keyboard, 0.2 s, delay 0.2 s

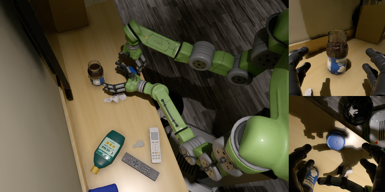R 13 1035 656, 0 100 0, 81 0 -58, 100, tips 18 -58 146, 18 58 147, -18 58 147, -18 -58 147. L -85 1016 563, -90 18 41, 42 0 91, 115, tips 18 66 147, 18 -65 147, -18 -65 147, -18 65 147. Camera 1151, 7 91 41, 100 -7 0

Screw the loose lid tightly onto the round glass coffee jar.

R> f15 x1 L> f15 s1
